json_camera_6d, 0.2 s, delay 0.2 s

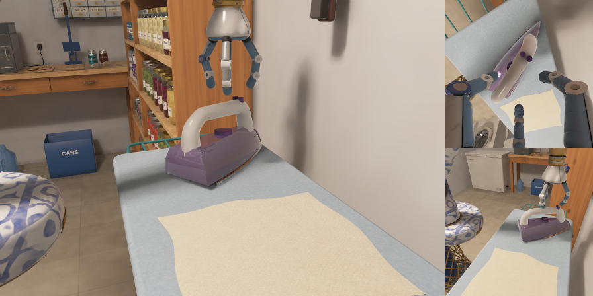R 15 -134 780, 2 94 34, 81 18 -56, 78, tips 0 -47 147, 40 23 146, -40 23 146. Camera 1195, -3 -94 -33
{"arm": {"position": [0.015, -0.134, 0.780], "rotation": [0.589, -0.285, 0.756, 0.808, 0.179, -0.562], "gripper": 0.078, "thumb": [0.000, -0.047, 0.147], "index": [0.040, 0.023, 0.146], "middle": [-0.040, 0.023, 0.146]}}

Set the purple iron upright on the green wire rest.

{"arm": {"position": [0.011, -0.103, 0.793], "rotation": [0.624, -0.277, 0.731, 0.781, 0.191, -0.594], "gripper": 0.060, "thumb": [0.000, -0.037, 0.147], "index": [0.032, 0.018, 0.146], "middle": [-0.032, 0.018, 0.146]}}
